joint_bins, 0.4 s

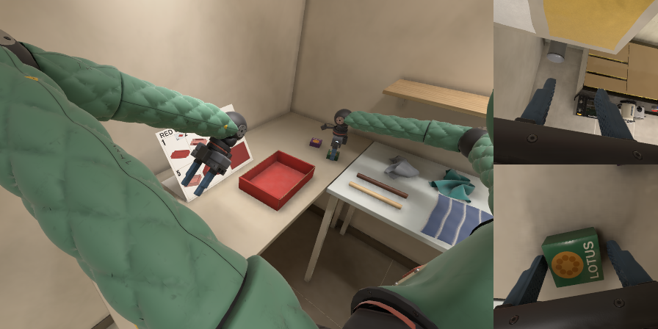R joints 78 59 -87 81 85 -81 -19, 853 -542 20, 0 0 -100, 65 -76 0, 76. L joints 124 34 -130 117 -71 111 1, 611 259 249, -29 71 -64, -93 -37 1, 50. Torso joints 626. Base. Camera 79 349 701, 73 -36 -58, -42 -91 3

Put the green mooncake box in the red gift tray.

128 128 128 127 128 128 127 157 128 128 128 128 128 128 128 116 128 128 128 128
